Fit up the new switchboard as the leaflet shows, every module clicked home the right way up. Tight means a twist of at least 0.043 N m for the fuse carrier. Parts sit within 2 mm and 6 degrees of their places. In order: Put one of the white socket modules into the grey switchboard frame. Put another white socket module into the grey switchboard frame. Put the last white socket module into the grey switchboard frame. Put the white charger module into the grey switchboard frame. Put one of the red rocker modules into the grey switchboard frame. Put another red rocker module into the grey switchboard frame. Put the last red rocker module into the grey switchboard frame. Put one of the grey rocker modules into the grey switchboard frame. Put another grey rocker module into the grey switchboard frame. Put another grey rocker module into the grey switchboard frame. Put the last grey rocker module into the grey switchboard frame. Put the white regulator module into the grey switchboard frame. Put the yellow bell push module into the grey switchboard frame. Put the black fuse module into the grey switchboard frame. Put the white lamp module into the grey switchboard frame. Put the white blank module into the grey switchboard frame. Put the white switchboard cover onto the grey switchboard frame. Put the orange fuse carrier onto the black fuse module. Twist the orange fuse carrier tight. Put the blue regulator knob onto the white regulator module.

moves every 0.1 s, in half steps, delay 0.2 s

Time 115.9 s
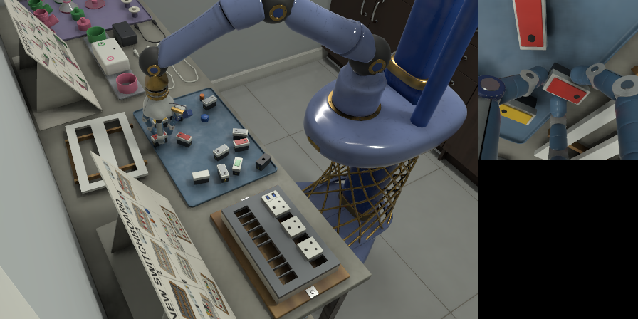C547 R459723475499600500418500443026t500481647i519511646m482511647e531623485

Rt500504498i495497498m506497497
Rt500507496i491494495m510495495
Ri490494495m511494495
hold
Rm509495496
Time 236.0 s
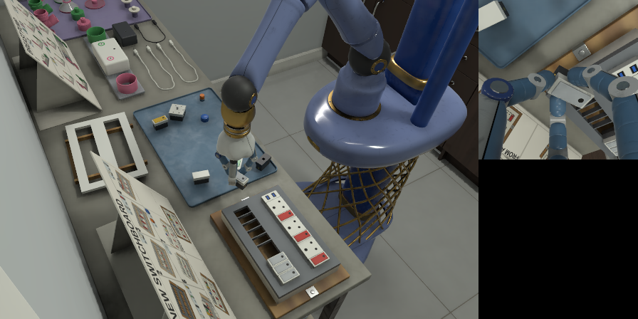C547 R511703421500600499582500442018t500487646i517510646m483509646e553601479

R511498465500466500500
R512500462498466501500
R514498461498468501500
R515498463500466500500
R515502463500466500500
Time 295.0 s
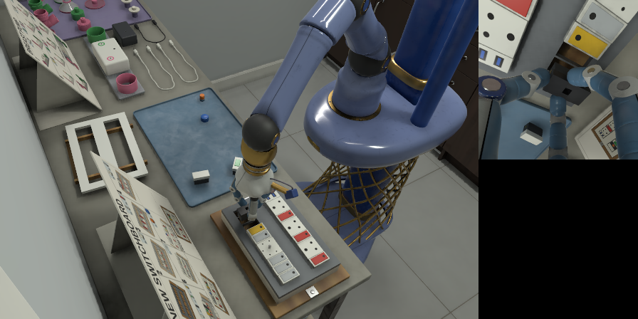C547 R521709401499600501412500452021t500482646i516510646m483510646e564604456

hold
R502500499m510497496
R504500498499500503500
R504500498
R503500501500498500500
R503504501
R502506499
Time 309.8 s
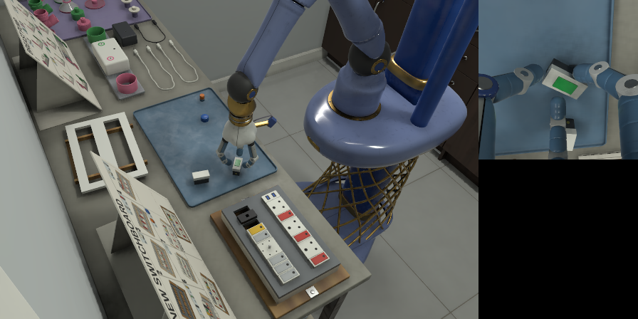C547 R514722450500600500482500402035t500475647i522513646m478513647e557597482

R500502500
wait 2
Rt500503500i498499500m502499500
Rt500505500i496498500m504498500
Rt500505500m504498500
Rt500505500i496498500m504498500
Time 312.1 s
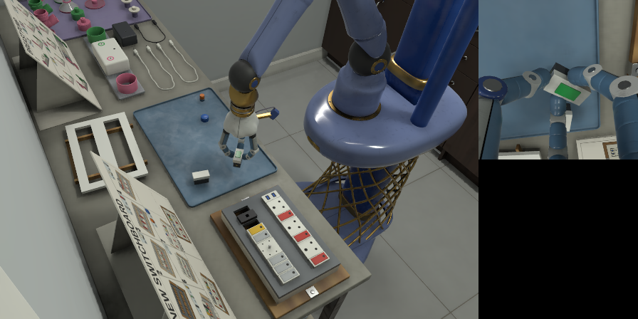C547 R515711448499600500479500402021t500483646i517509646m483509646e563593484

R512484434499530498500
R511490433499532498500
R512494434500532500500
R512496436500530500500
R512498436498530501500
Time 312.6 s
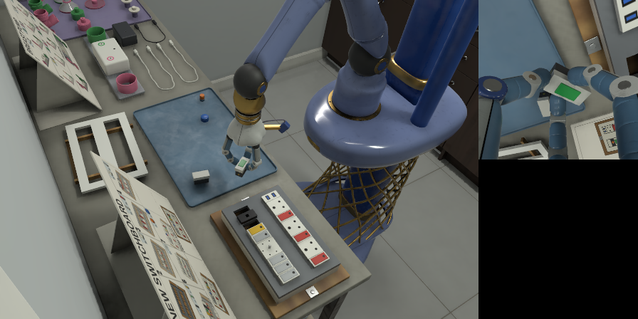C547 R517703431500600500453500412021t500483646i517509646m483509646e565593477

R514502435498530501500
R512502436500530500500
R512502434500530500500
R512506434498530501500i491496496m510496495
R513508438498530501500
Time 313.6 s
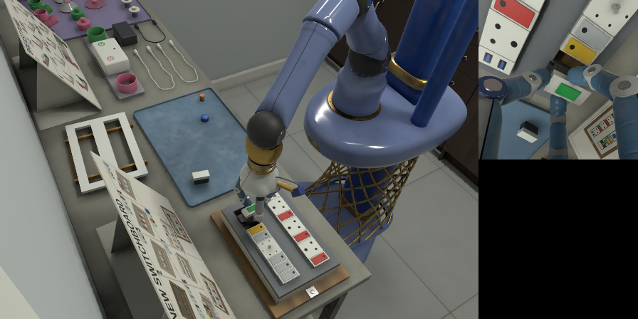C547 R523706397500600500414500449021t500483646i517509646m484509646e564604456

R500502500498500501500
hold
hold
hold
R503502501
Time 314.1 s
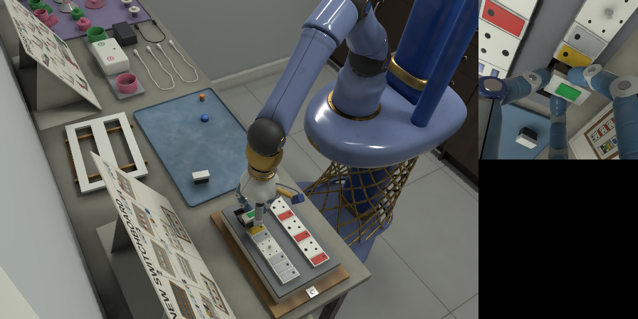C547 R523708396500600500413500451021t500483646i517509646m484509646e564605455

R505502502501502502500
R503504503
R501506502
R500506500
R500504500
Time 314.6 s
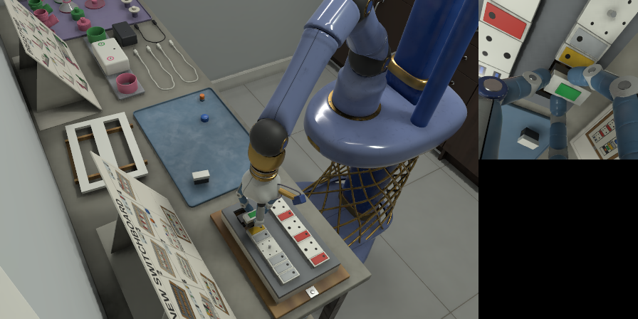C547 R524709396499600500413499451021t500483646i517509646m484509646e565605454

R500506500
R500506500
R500506500
R500506500
R500506500i490497497
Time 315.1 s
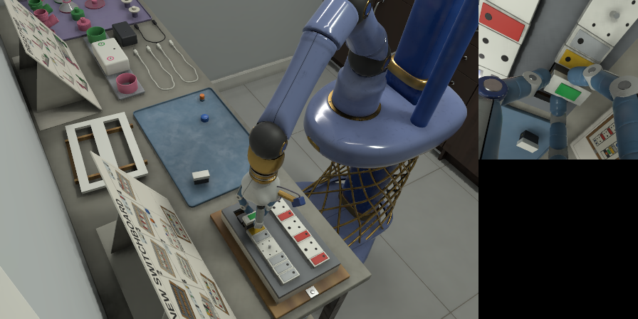C547 R524711396499600500413499451021t500483646i517509646m484509646e564606454

R500506500
R501508502
R501506502
R500504500
hold
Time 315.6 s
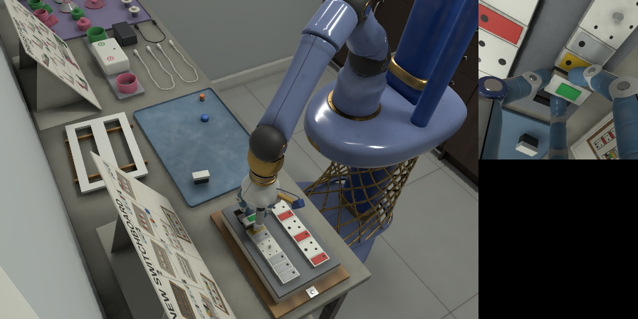C547 R524713396499600500413499451021t500483646i517510646m484510646e564606453

hold
hold
Rt500503499i495498498m505498498
R500498500t500500499i499500500m501500500
Rt500499500i501500500m499500500
Rt500498500i501501500m499501500
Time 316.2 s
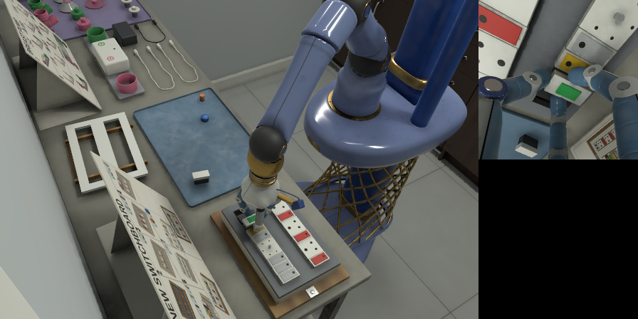C547 R524713396499600500413499451021t500483646i517510647m483510646e564607453

Rt500498500i502501499m498501499
Rt500497500i502502500m498501500
Rt500494500i504502500m496502500
Ri503501500
Ri502501500
Rt500498500
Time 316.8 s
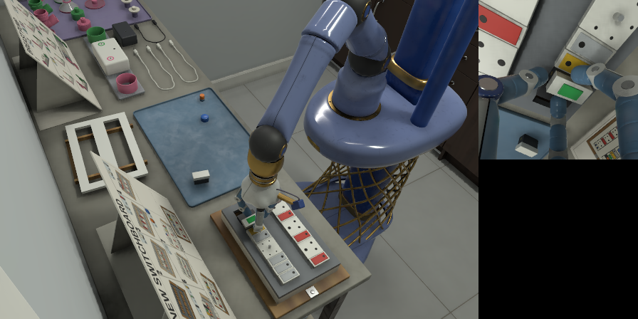C547 R524713396499600500413499451029t500479646i520512647m480512646e564606453

R501498502
R501494502
hold
hold
R500498500
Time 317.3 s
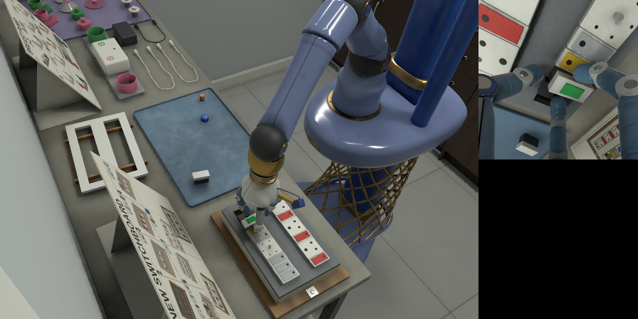C547 R524712396499600500413499451035t500475646i522513647m478513646e564606453

hold
hold
R496490500
R492480497
R488480492499500498500
R485484489
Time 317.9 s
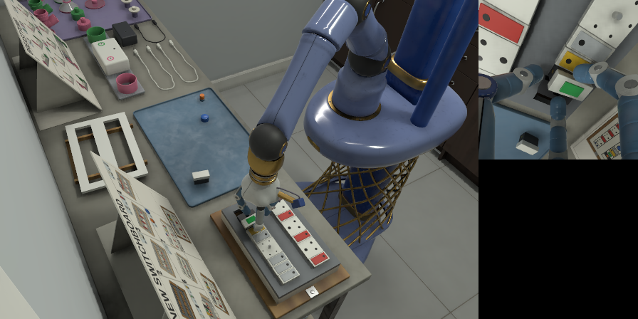C547 R524711396499600500413499451035t500475646i522513647m478513646e564606454

R489492494499500498500
hold
hold
Rt500501500i498499500m502499500
Rt500504500i496497500m504498500
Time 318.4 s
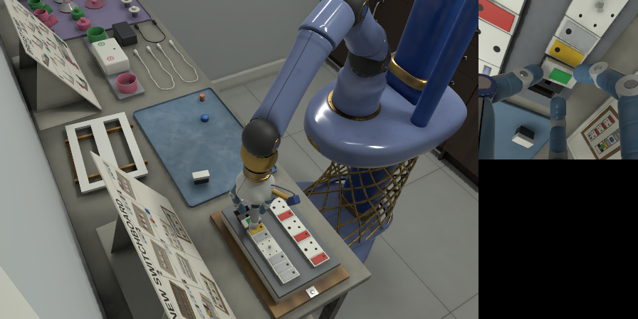C547 R521708395500600500413500451035t500475646i522513647m478513646e563607454

hold
Rt500504501i496497500m504498500
Rt500504501i495498500m504498500
Rt500504500i495498500m504498500
Rt500505500i495498500m504498500
Rt500505500i495497500m504497500
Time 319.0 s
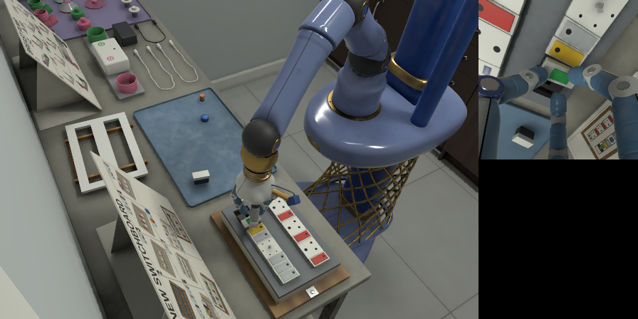C547 R521708395500600500413500451023t500480647i517509647m483510646e563607454

Rt500505500i496497500m504497500
Rt500505500i495497500m504497500
Rt500505500i495497500m504498500
Rt500505500i495497500m504498500
Rt500505500i495497500m504498500
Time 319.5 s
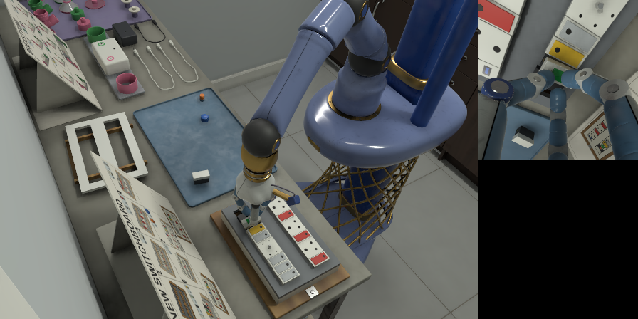C547 R521708395500600500413500451009t500488647i510506647m488506647e563607454

Rt500505500i496497500m505497500
Rt500505500m505497500
Rt500502499i496498498m502499499
Rt500507497i491495495m507496496
Rt500509495i489493493m510494494
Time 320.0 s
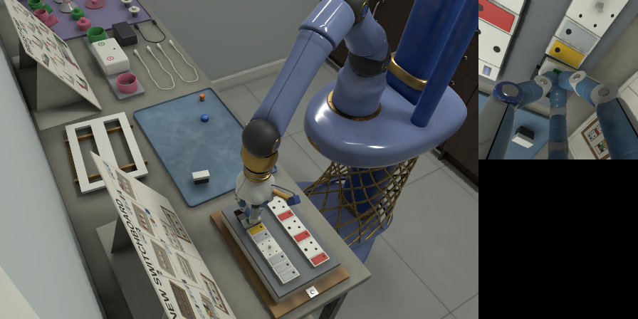C547 R521708395500600500413500451000t500493647i506504648m493504647e563607454

Rt500511495i487492492m512493493
hold
R500502500
R500506500
R500508500
R501508502
R503506501
R503508501
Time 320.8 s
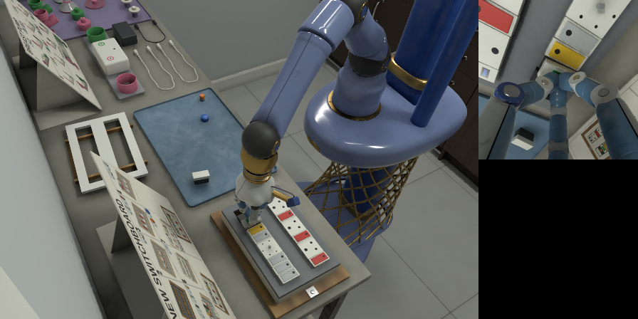C547 R521709395500600500413500451000t500494647i505504648m494504647e562607453

R501510502
R500510500
R500510500
R500510500
R500510500
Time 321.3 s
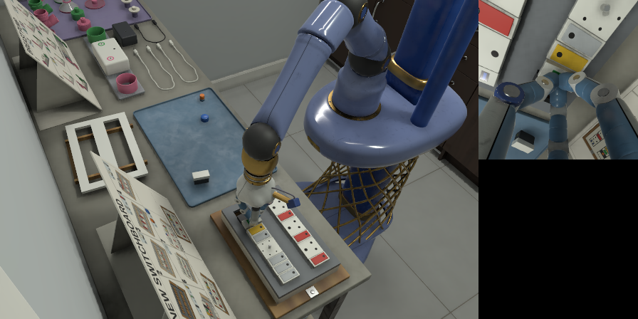C547 R522711395500600500413500451000t500494647i505504648m494504647e562607453

R500512500
R500514500
R502516499
R502520499
R500518500
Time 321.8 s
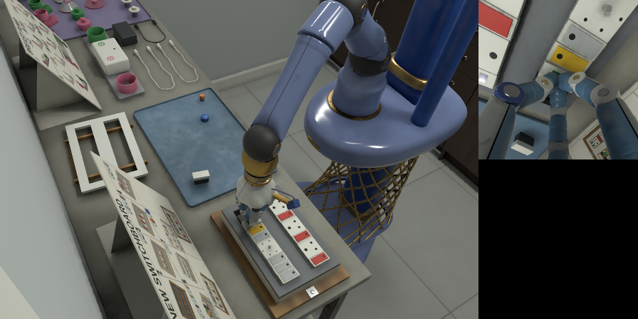C547 R522712395500600500413500451000t500494647i505504647m493504647e562608453

R500516500
R500500500
hold
hold
hold
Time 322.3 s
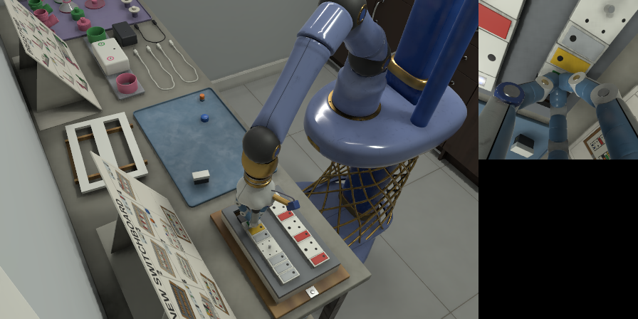C547 R522713395500600500413500451000t500494647i505504648m493504647e562608453

hold
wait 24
R497488503
R492476512500502500500t500509495
R478472531500506500500t500506496i492495494m507496495
R465476551500508500500t500502498i497497497m504498498
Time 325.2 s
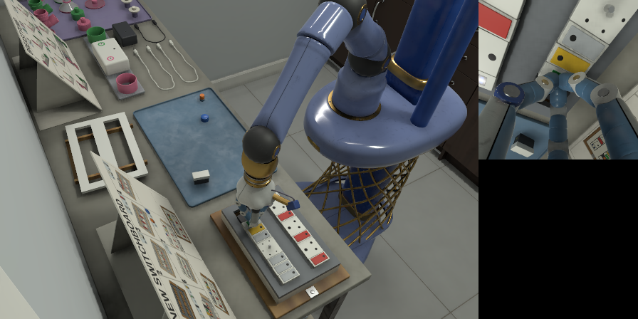C547 R522712395500600500413500451000t500494647i505504648m493504647e562608453

R457482564500510500500t500493499i506502498m496502499
R451488568500510500500t500498500i502500499m499500500
R447494570500510500500t500494500i506503500m495503500
R448498572502512499500t500498500i503502500m497502500
R449504569502512499500t500492500i507504500m493504500
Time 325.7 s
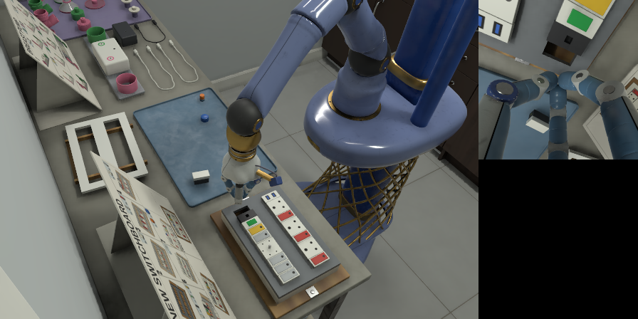C547 R512706409500600499409500458003t500490646i508505646m492505646e561603461

R449510569501512502500t500488500i510506500m490506500
R450516571501512502500t500488500i511506500m489506500
R454522567500510500500
R463530552500508500500
R472532536501506502500
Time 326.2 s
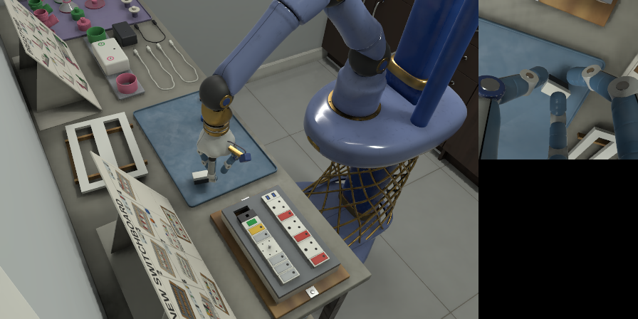C547 R497708429500600500405500469026t500478647i518510646m482510646e555603469

R484528520501504502500
R494522507
R497512503
hold
hold
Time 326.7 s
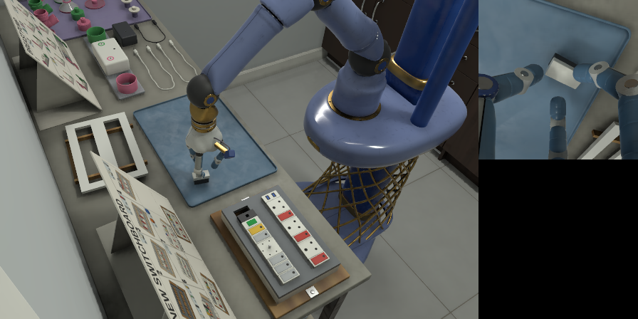C547 R491716438499600500404499474035t500475647i522512646m478513646e550606471

hold
R501504497
R499508498
R497512499
R498516501
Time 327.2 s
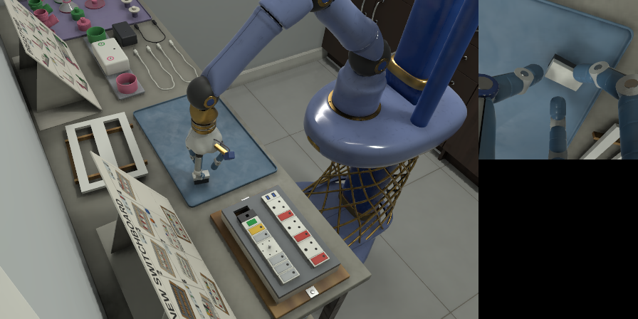C547 R491717438499600500404499474035t500475647i522512646m478513646e549607471

R500518500
R500518500
R500514500
R499508498
hold
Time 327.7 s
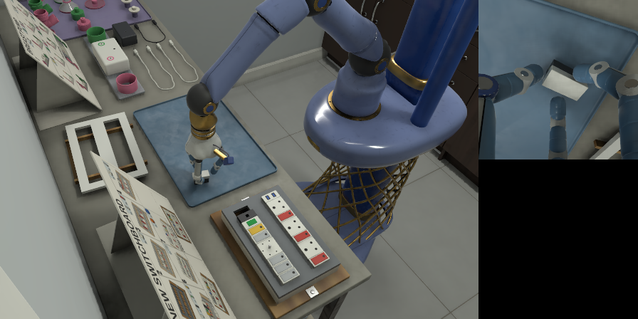C547 R491722438499600500404499474035t500475647i522512646m478513646e547609470

R500500500
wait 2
Rt500503500i498499500m502499500
Rt500505500i496498500m504498500
Rt500505500
Rt500505500i496498500m504498500
Rt500505500i496498500m504498500
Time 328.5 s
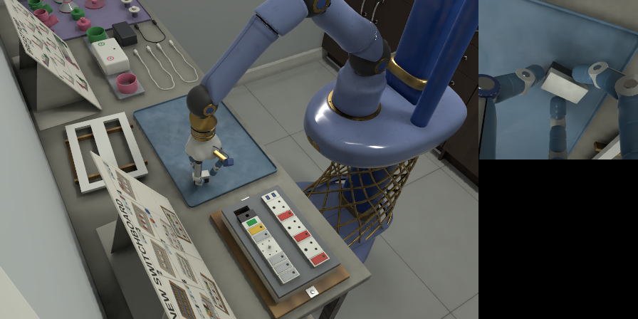C547 R490723438499600500404499474031t500477647i521512646m479512646e547609469

Rt500505500i496498500m504498500
Rt500501499i499500499m501499499
Rt500504497i495497497m505497497
Rt500507496i491495495m509495495
Rm510495496
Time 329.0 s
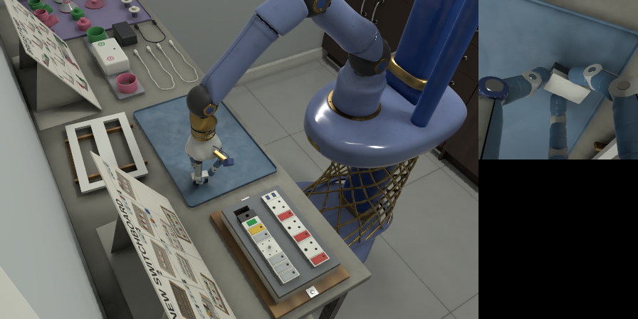C547 R491723438499600500404499474023t500482647i518510647m482510647e547609469

Ri491495496m509495496
R500498500
R500486500
R500472500
R501456502
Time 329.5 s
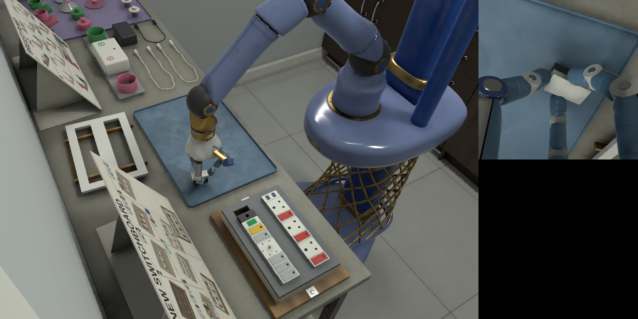C547 R491722438499600500404499474021t500483646i517509646m483510646e547609469

R502446499
R512442486502498499500
R524446470502494499500
R537460459499492498500
R543476452499490498500
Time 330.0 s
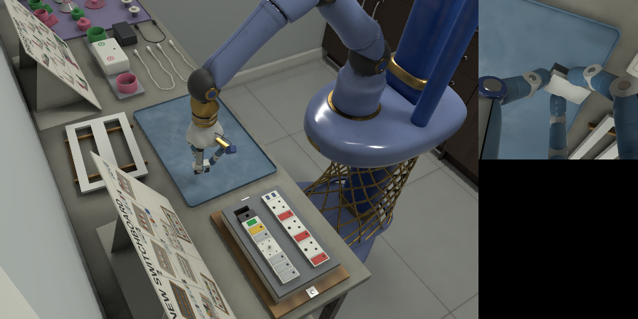C547 R492709436499600500404499473021t500483646i517509646m483509646e552604471

R546484448502488499500
R549488447502488499500
R550494444500488500500
R550498442500488500500
R546504444500490500500
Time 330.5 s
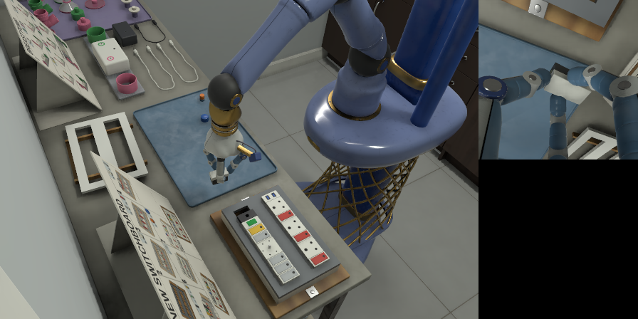C547 R505703422500600501407500463021t500483646i517509646m483509646e559600468

R543510447499490498500
R538514456499490498500
R528516469498492501500
R515518483
R505516496
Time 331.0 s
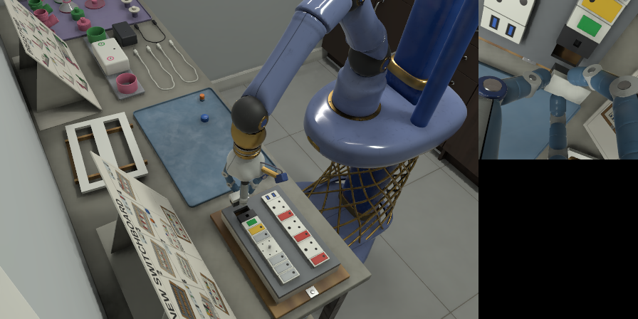C547 R517706407500600501411500453021t500483646i517509646m483509646e563602461

R500510500
R500502500m510496496
hold
hold
hold
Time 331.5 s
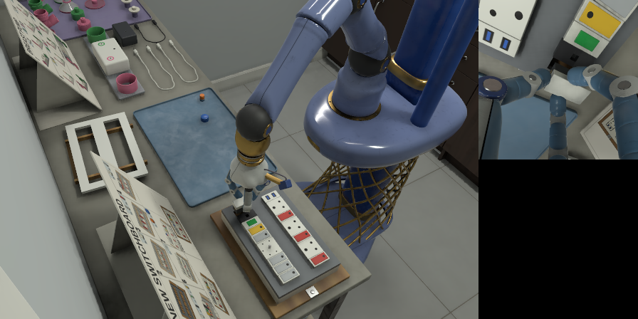C547 R518708406499600500412499453021t500483646i517509646m483510646e563603459

R503500501
hold
R503504501i490497496
R503506501
R502508499
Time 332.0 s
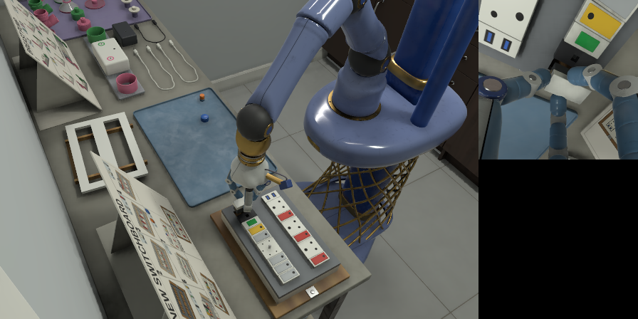C547 R518708406499600500412499453021t500483646i517509646m484510646e563603460

R500508500
R498506501
R499506503
R500506500
R500506500
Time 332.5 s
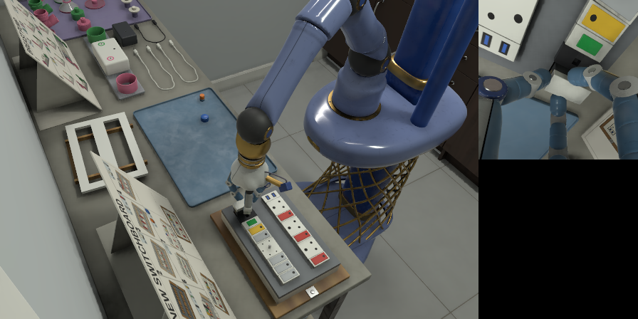C547 R518711406499600500412499453021t500483646i517510646m483510646e562603459

R500506500
R500506500
R500506500
R500506500
hold
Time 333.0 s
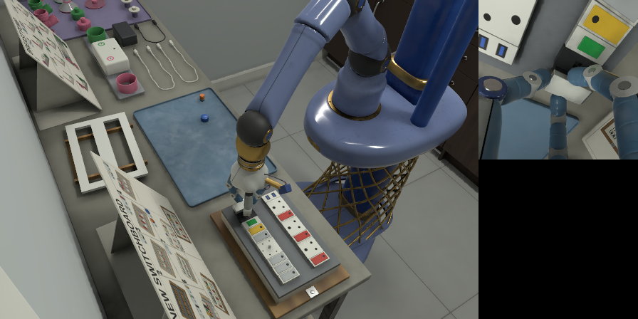C547 R518713406499600500412500453021t500483646i517510646m483510646e562604458

hold
Rt500504499i493497498m508497497
Rt500501500i498499499m503499499
Rt500499500i501500500m499500500
Rt500499500i501501500m499501500
Rt500498500i501501500m498501500
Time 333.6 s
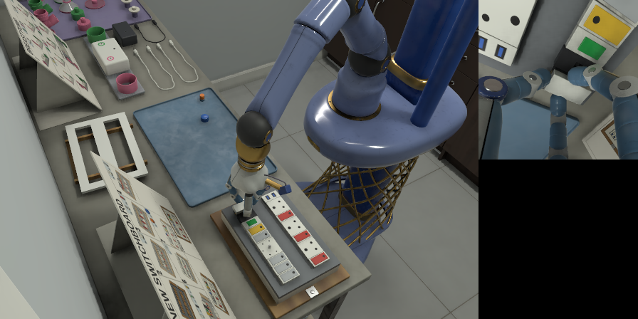C547 R518713406499600500412499453021t500483646i517510646m483510646e562604458

Rt500498500i502502500m498501500
Rt500496500i503502500m496502500
Rm498502500
Rt500496500m498501500
Rt500497500m499501500
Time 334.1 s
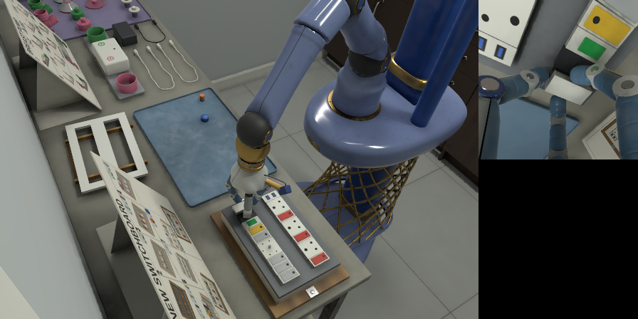C547 R518713406499600500412499453028t500480646i520512646m480511646e562604458

Rt500497500
R502496499
R503492501
hold
hold
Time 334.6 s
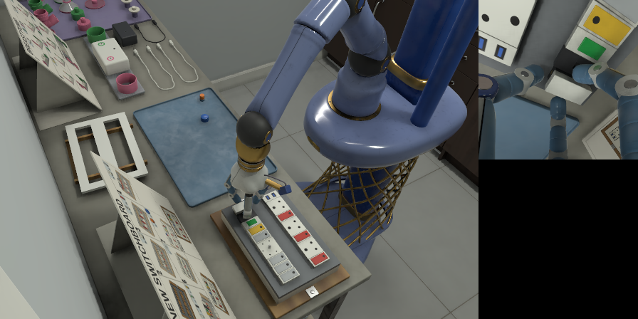C547 R518713406499600500412499453034t500475646i522512646m478513646e562604458

hold
R495490498
R492480497
R488482496
R484488494
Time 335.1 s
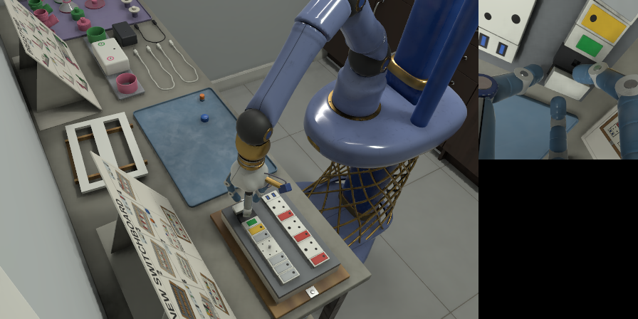C547 R518711406499600500412499453034t500475646i522512646m478513646e562604459

R490494496
hold
hold
Rt500502500i499499500m502499500
Rt500504500i497498500m504498500
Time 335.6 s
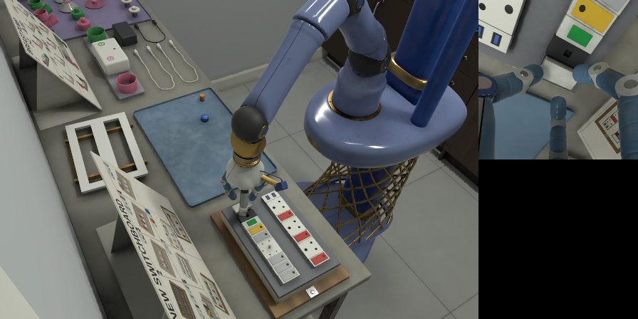C547 R516709405499600500412500453034t500475646i522512646m478513646e561604459

hold
Rt500504500i497498500m504498500
Rt500504500i496498500m504498500
Rt500504500m504497500
Rt500504500i496498500m504497500
Rt500504500i496498500m504497500
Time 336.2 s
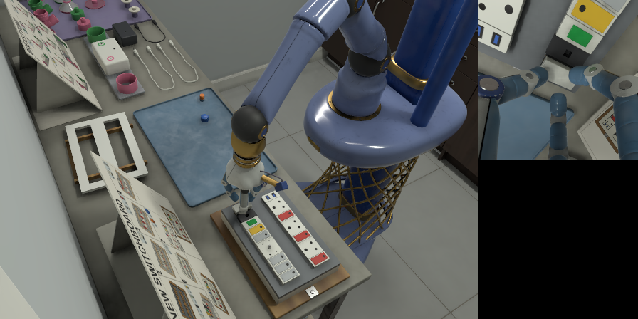C547 R516709405499600500412499453023t500481646i517510646m483510647e561604459

Rt500504500m504498500
Rt500504500i496498500m504498500
Rt500504500i496498500m504498500
Rt500504500i496498500m504497500
Rt500504500i496498500m505497500
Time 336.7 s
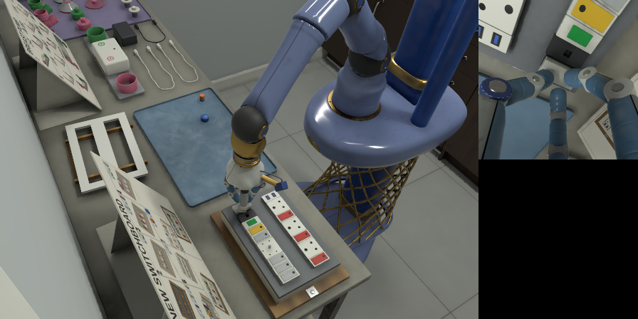C547 R516709405499600500412499453011t500487646i512507646m489506647e561604459

Rt500504500i496497500m505497500
Rt500504500i496497500m505497500
Rt500504500i496497500
Rt500502500i499499500m503499499
Rt500505498i494497497m508496496
